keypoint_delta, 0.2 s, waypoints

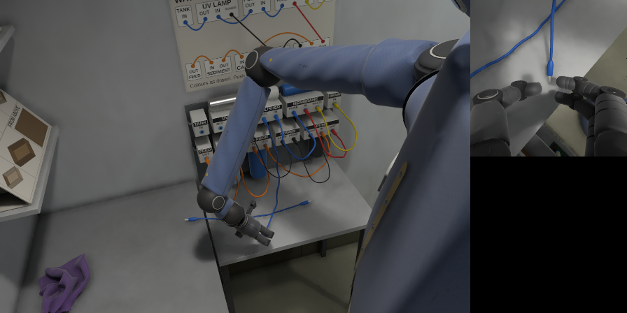R -20 1116 970, 29 87 39, 80 0 -60, 22, tips 0 -23 159, 15 22 160, -15 22 160. Base. Camera 1883, -6 61 79, 100 9 0

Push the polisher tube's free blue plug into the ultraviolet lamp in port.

R519507522506499497498499501t500500500i500500500m500499500
